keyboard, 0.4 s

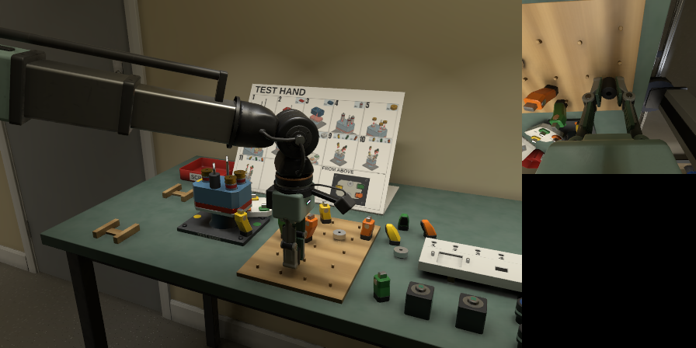R 50 415 696, 0 100 0, -45 0 -89, 22. Base. Camera 456, -1 35 94, 100 2 0

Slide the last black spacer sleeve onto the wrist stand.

> a37 r50 w69 q5 x22
